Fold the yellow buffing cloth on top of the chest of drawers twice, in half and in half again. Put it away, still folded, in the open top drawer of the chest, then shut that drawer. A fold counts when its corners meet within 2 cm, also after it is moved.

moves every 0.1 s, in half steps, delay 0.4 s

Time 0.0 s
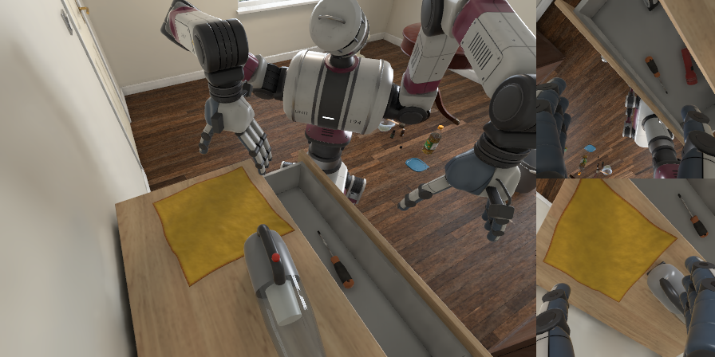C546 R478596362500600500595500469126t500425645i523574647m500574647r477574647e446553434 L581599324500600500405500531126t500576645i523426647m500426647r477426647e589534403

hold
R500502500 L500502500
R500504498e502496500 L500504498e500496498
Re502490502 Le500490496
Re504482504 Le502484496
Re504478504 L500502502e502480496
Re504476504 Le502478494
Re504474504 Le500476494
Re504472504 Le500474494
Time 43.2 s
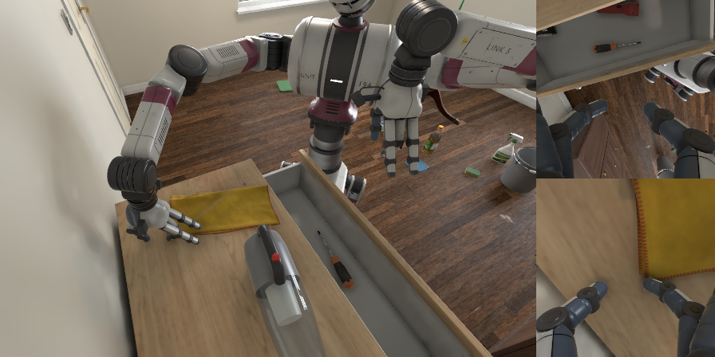C546 R424651344492600499599508507040t500470645i523603629m500528646r477603629e443575420 L559590366500600500489500599040t500530645i523399631m500472646r477399631e636551372

R496502500
hold
Rm500499501
hold
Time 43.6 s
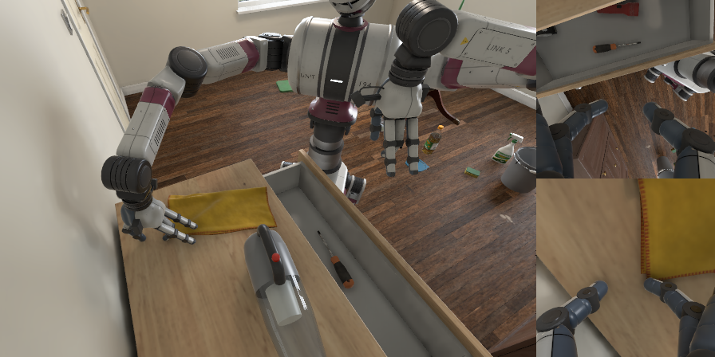C546 R421651344492600499599508507041t500470645i523603629m500529646r477603629e443577420 L559590366500600500489500599040t500530645i523399631m500472646r477399631e636551372

R498502502500502502500
R498502504m500499500
R496502506
R496502508
R496502508
R496500506
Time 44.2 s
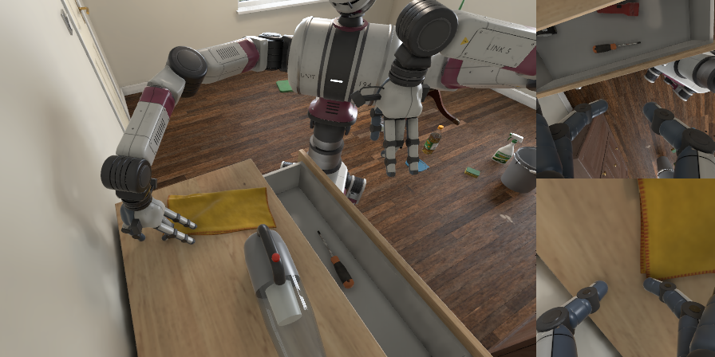C546 R421651344491600499599509506040t500470645i523603629m500528647r477603629e443576420 L559590366500600500489500599040t500530645i523399631m500472646r477399631e636551372

R496500506
R498500506
R500498506
R500498504m500501500
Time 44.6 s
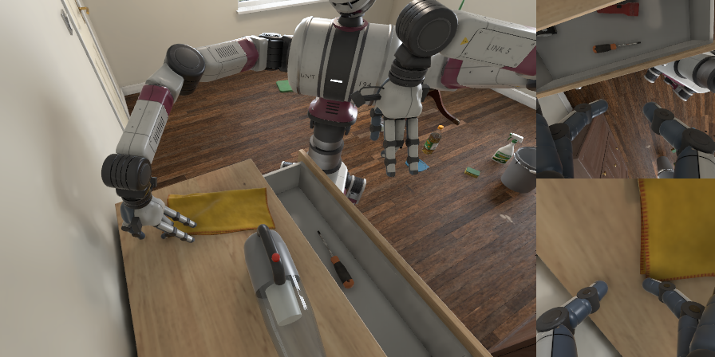C546 R421651345491600499599509506039t500470645i523603629m500527646r477603629e441575422 L559590366500600500489500599040t500530645i523399631m500472646r477399631e636551372

hold
R500498500
R500484500
R500470500
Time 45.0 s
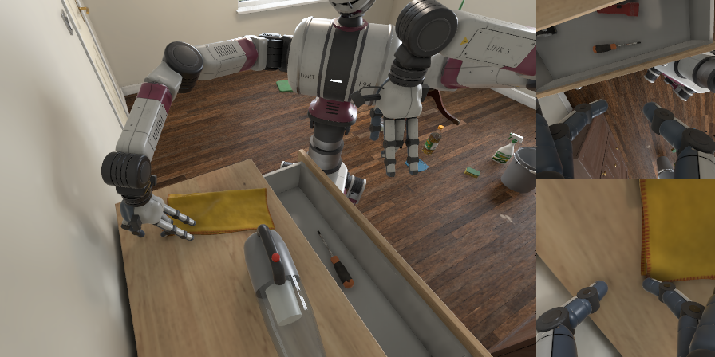C546 R420651347491600499599509506040t500470645i523603629m500527647r477603629e440574423 L559590366500600500489500599040t500530645i523399631m500472646r477399631e636551372

R502462502
R510460504
R526466509500498500500e491474518
R543472516502496498500e487476523
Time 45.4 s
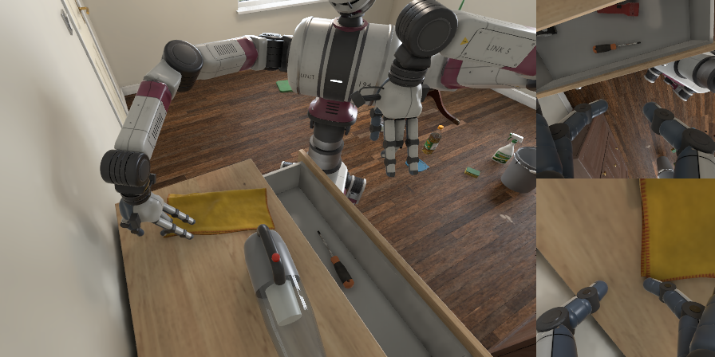C546 R420649347491600499599509506040t500470645i523603629m500528647r477603629e440574423 L559590366500600500489500599040t500530645i523399631m500472646r477399631e636551372

R559478524502496496500
R571484529500496494500
R577486531500494494500
R579486531502494494500
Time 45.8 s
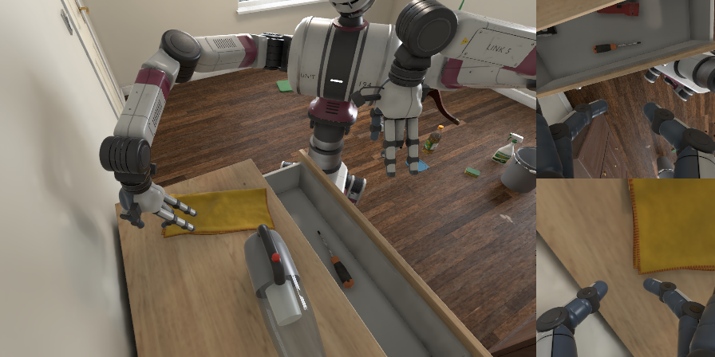C546 R425640349491600499599509508040t500470645i523603629m500528647r477603629e438567427 L559590366500600500489500599040t500530645i523399631m500472646r477399631e636550372

R579486529502494494500
R579486529502494494500
R577488531500494494500
R571488529500496496500e500486510
